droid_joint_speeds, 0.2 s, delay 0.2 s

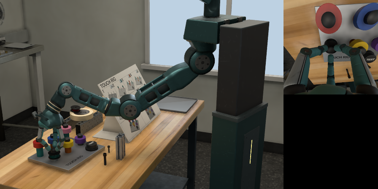R joints -50 51 66 13 -79 161, 452 474 77, 0 0 -100, -34 -94 0, 23, tips 0 -18 152, 17 10 152, -19 11 152. Torso joints 576. Base. Camera -832 1318 780, 65 -69 -31, -73 -68 -1

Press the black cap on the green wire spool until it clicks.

[0.00, 0.01, 0.02, 0.00, -0.03, 0.01, 0.91, 0.000, 0.014, 0.000, 0.000, 0.000, 0.000, 0.000, 0.000, 0.000, 0.000, 0.000, 0.000, 0.00]
